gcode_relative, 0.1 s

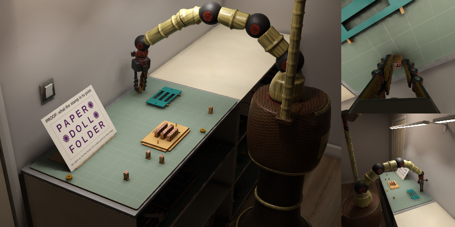R 825 82 960, 15 -7 -99, 42 91 0, 26. Base. Camera -509 2116 2228, 42 -75 -51, -87 -49 0

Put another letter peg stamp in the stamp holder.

G91 G1 X0.0 Y0.0 Z0.0 A0.0 B0.0 C0.0 S10.3
